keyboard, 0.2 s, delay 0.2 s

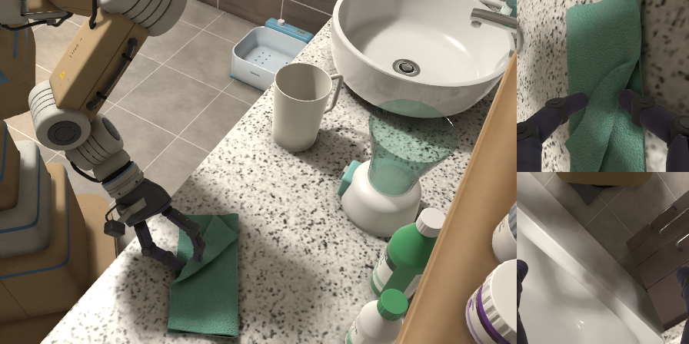R -512 635 363, 0 100 0, 97 0 25, 126, tips 0 -74 146, 0 74 147. L -69 704 378, 59 69 -42, -77 64 -2, 24, tips 0 21 146, 0 -20 146. Camera 1583, 5 78 62, 100 -7 0

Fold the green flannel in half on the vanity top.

R> w1 L> a8 r34 j7 z26 thumb 0 6 0 index 0 -6 0
